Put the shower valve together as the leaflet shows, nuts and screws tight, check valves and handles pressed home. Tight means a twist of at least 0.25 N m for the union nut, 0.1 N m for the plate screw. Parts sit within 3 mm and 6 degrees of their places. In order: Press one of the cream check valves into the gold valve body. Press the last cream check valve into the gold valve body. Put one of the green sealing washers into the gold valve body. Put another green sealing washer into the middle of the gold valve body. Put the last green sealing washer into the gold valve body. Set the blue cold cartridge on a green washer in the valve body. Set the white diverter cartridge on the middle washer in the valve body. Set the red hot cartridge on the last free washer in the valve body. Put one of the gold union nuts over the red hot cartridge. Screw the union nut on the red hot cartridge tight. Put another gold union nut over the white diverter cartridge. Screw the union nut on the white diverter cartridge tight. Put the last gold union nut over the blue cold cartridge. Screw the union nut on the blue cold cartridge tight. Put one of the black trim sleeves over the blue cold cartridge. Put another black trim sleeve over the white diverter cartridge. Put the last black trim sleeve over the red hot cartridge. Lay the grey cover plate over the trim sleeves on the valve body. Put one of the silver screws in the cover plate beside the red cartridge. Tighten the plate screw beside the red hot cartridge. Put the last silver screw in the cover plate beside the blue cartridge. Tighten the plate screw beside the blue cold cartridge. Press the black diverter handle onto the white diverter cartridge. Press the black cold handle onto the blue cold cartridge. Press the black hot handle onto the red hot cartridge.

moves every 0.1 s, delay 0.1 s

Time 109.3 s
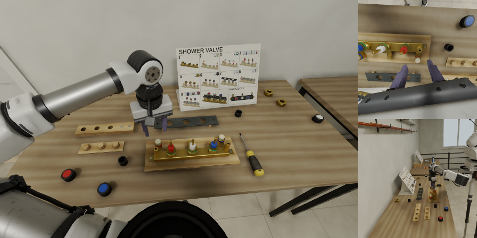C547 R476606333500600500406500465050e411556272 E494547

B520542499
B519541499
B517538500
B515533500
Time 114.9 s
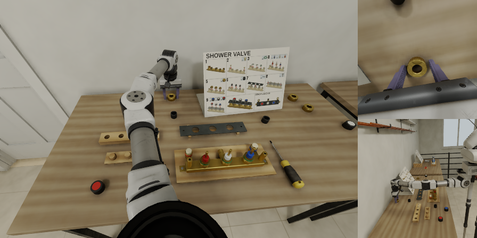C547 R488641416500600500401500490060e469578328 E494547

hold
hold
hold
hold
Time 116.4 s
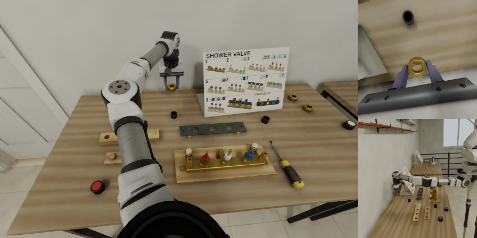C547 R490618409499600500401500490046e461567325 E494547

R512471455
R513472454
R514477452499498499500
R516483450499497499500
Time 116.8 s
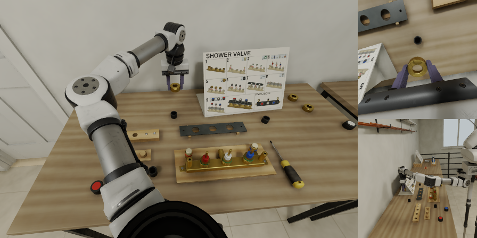C547 R495606391500600500401500490046e448559316 E494547

R517492448499496499500
R518497448499495500500
R518500447499494500500
R518500447499494500500
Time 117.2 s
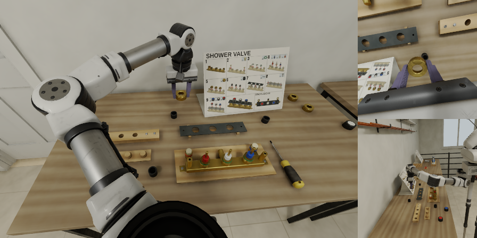C547 R502603370500600500401500483046e439555308 E494547

R519499446500494499500
R519499447500494499500
R519499447499494499500
R518500447499494500500
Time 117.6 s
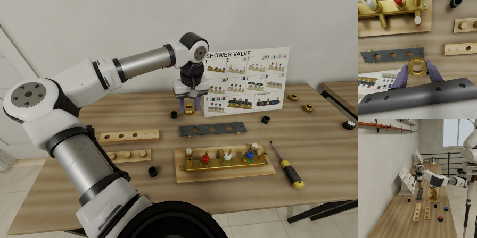C547 R509603349500600501403500475046e433552301 E494547

R518499447499493500500e496487489
R518499447499493499500e498486490
R519499447499494499500e500490494
R519502449499495499500e501506504
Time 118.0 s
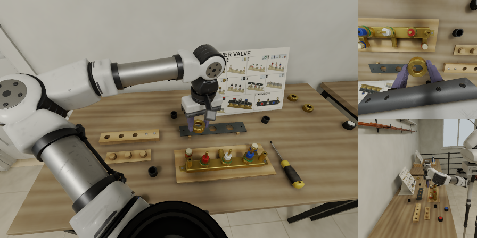C547 R516603328500600500406500467046e431548297 E494547

R516511457499495500500e502513509
R512520469500496500500e503511509
R507524483e502508507
R503523493e500508505
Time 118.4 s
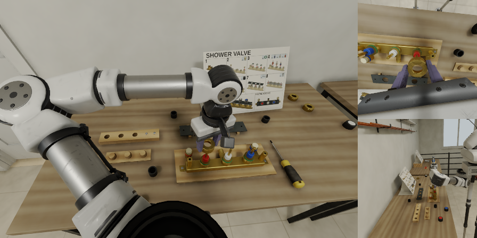C547 R525605317499600501408500460046e436546302 E494547

R501517499499500499500
R500510500
hold
R500500500
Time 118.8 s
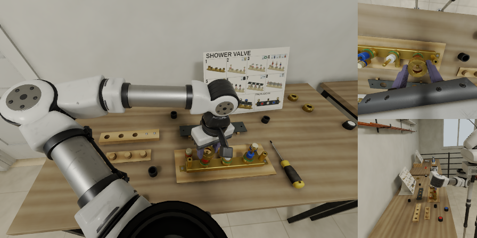C547 R525611316500600500408500460046e435550304 E494547

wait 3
R500501500
R500503500
R499505500
R499505500
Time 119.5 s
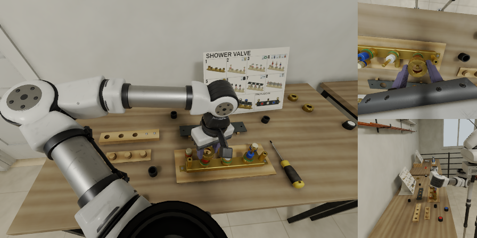C547 R525612316500600500408500460046e435550304 E494547

R500506500
R500506499
R500506500
R500505500
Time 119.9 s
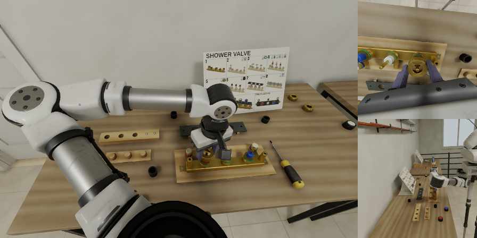C547 R525614316500600500408500460046e435551304 E494547

R500505500
R500506499
R500506500
R500505500
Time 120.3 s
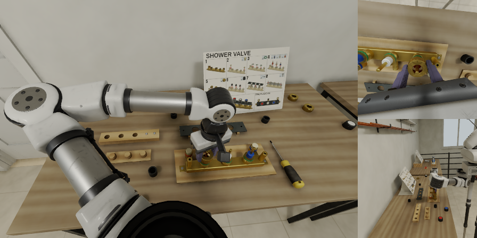C547 R525617316500600500408500460046e435552304 E494547

R500505500
R500506500
R500506500
R500506500
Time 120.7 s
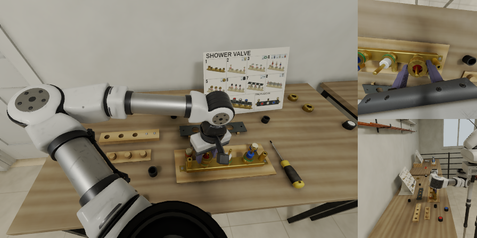C547 R525619316500600500408500460046e435553305 E494547

R500505500
R500506500
R500506500
R500499500
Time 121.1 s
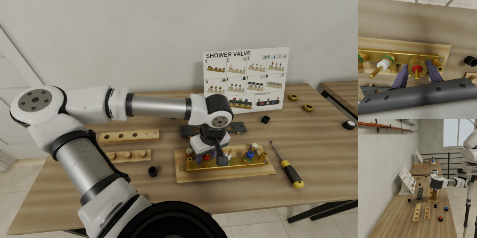C547 R525622316500600500408500460046e435554305 E494547

hold
hold
hold
hold
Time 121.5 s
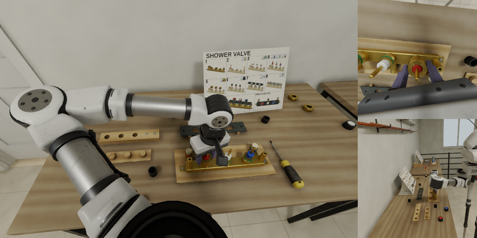C547 R525622316500600500408500460046e435554305 E494547

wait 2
R501500500
R501501499
hold
R500502500
hold
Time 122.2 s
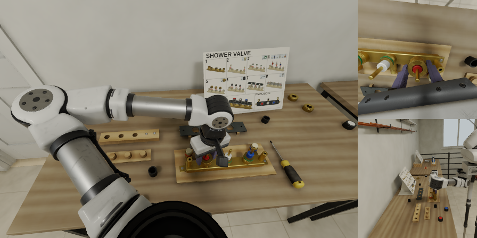C547 R525622316500600500408500460046e436554306 E494547

R500502500
R500501500
R500502500
R500502500
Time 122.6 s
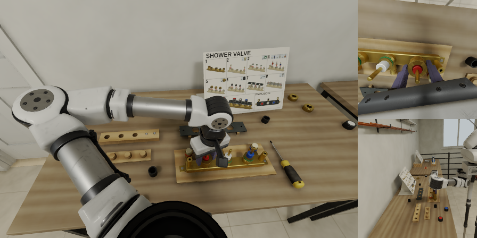C547 R525623316500600500408500460046e436555306 E494547

R500502500
R501502500
R501503500
R500500500
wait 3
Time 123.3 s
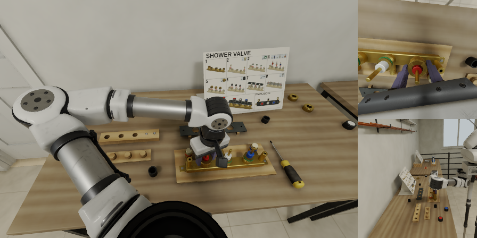C547 R525623316500600500408500460046e435555306 E494547

hold
hold
R501500500500500500506
hold
hold
hold
hold
hold
R500500500
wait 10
R500500500500503500500
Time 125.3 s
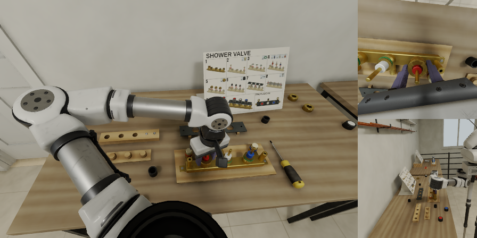C547 R525623316500600500408500460046e436555306 E494547

R500500500500509500500
R500500500500515500500
R500500500500517500500
R500500500500517500500
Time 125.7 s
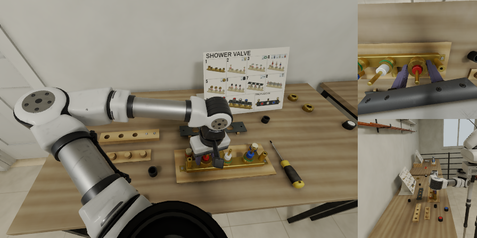C547 R525623316500600500404500473046e435556306 E494547

R500500500500517500500
R500500500500517500500
R500500500500516500500
R500500500500516500500
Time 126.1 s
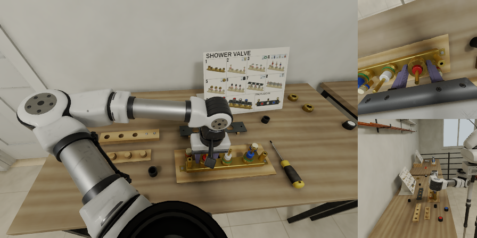C547 R525623316500600500400500497046e435557306 E494547

R500500500500517500500
R501500500500517500500
R501500500500517500500
R501500500500516500500
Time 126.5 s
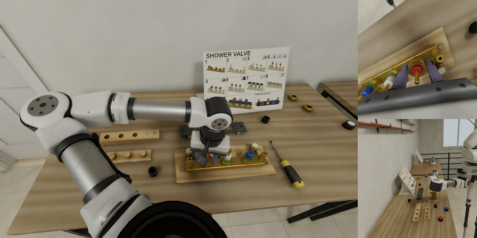C547 R525623316500600500401500517046e435559307 E494547

R500500500500516500500
R500500500500516500500
R500500500500517500500
R500500500500517500500
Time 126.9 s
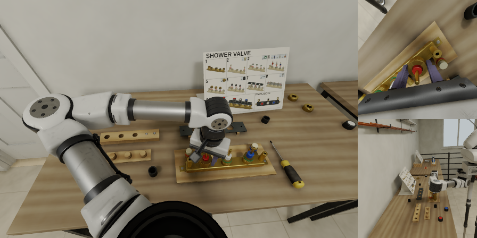C547 R525623316500600500409500541046e435561307 E494547

R500500500500517500500
R500500500500513500500
hold
hold
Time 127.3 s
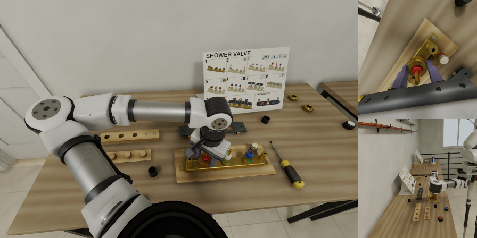C547 R525623316500600500419500558046e435562307 E494547

hold
R500500500500500500524
hold
hold
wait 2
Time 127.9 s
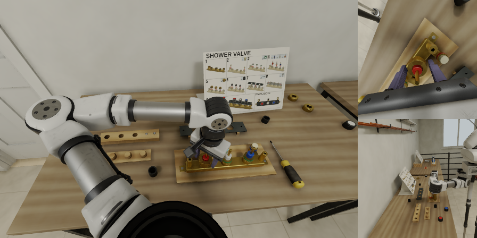C547 R525623316500600500419500559063e435562307 E494547

hold
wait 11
R500500500500493500500
R500500500500481500500
R500500500500471500500
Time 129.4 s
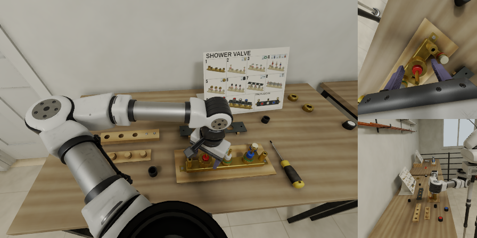C547 R525623316500600500418500557070e435562307 E494547

R500500500500467500500
R500500500500467500500
R500500500500467500500
R500500500500467500500
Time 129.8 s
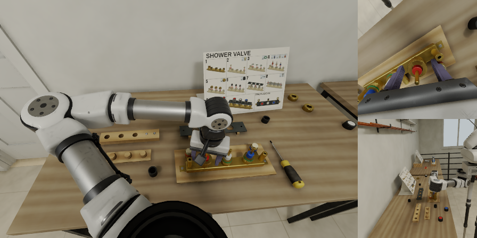C547 R525623316500600500402500518070e435559307 E494547

R500500499500466500500
R500500500500466500500
R500500500500467500500
R500500500500467500500
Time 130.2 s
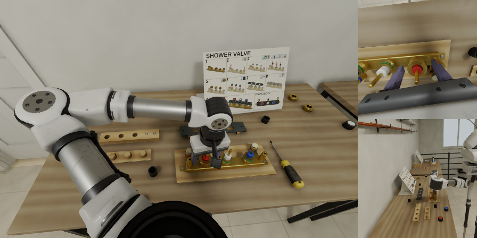C547 R525623316500600500403500477070e436555306 E494547

R500500500500467500500
R500500500500467500500
R500500500500467500500
R500500500500467500500
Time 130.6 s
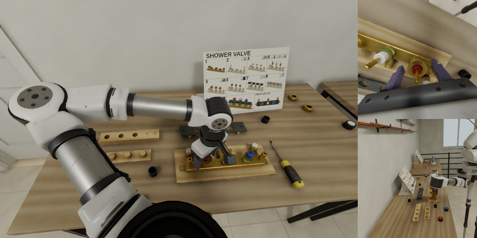C547 R525623316500600500427500431070e436552305 E494547

R500500500500467499500
R500500500500467499500
R500500500500467500500
R500500500500467500500
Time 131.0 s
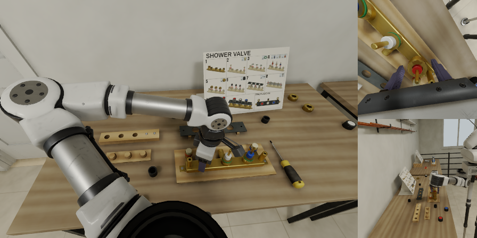C547 R525623316500600500460500408070e436548304 E494547

R500500500500467500500
R500500499500467500500
R500500500500467500500
R500500500500467500500
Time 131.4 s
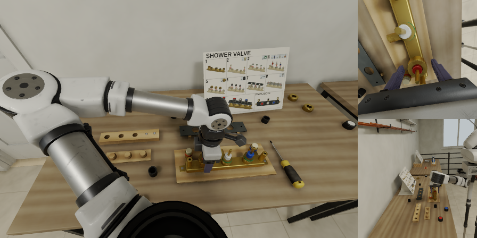C547 R525623316500600500511500401070e438544303 E494547

R500499501500466500500
R500500500500466500500
R500500500500467500500
R500500500500467500500
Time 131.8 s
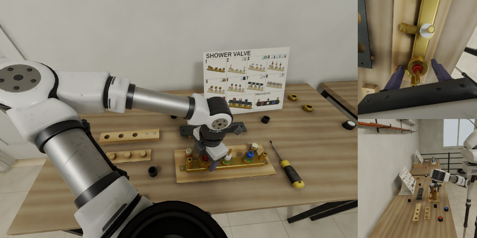C547 R525623316500600500555500417070e439539302 E494547

R500500500500474500500
R500500500500486500500
hold
hold
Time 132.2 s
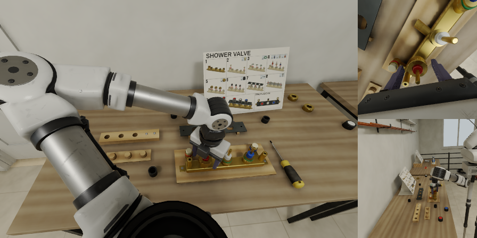C547 R525623316500600500581500441070e440535301 E494547

hold
R501500500
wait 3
R500500500500500500496
hold
hold
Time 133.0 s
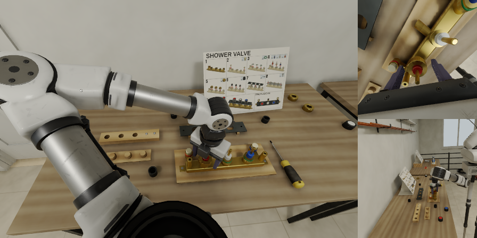C547 R525623316500600500581500441070e441535301 E494547

hold
R500500500500500500496
hold
R500500500500500500496
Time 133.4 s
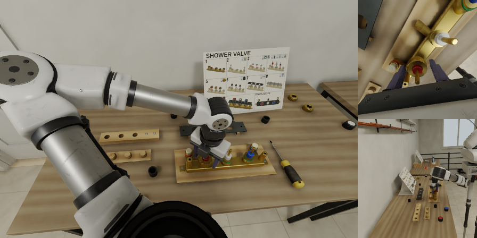C547 R525623316500600500581500441062e441535301 E494547

hold
R500500500500500500496
hold
R500500499500500500496
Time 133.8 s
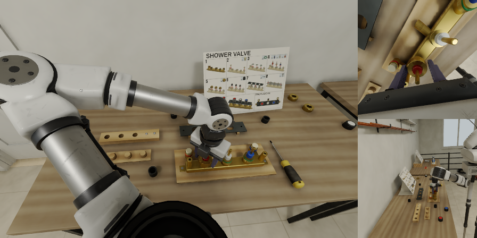C547 R525623316500600500581500441054e441535301 E494547

hold
R500500500500500500496
hold
R500500500500500500496
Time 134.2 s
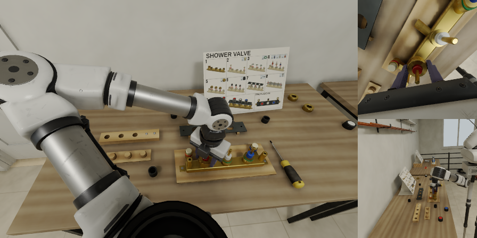C547 R525623316500600500581500441046e441535301 E494547

hold
hold
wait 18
R500500500500509500500
R500500500500524500500
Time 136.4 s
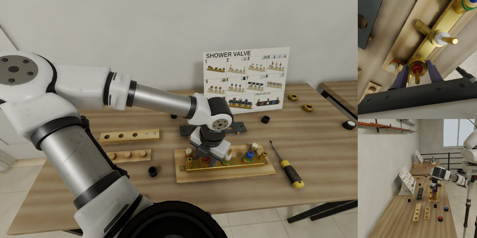C547 R525623316500600500580500440046e441535301 E494547

R500500500500537500500
R500500500500541500500
R500500500500542500500
R500500500500542500500
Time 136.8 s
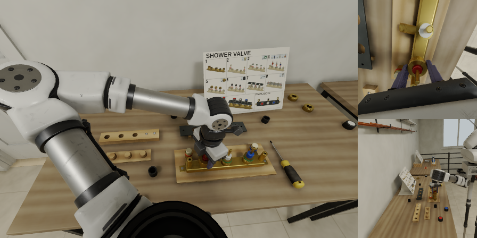C547 R525623316500600500542500409046e439540302 E494547

R500500500500542500500
R500500500500541500500
R500500500500541500500
R500500500500542500500
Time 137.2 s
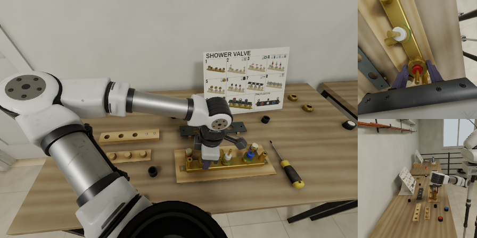C547 R525623316500600500486500401046e437545303 E494547

R500500500500542500500
R500500500500542500500
R500500500500542500500
R500500500500542500500
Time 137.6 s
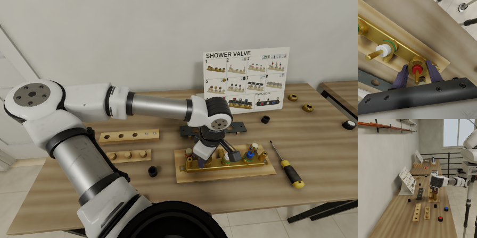C547 R525623316500600500433500425046e436550305 E494547

R500500500500541500500
R500500500500541500500
R500500500500542500500
R500500500500542500500
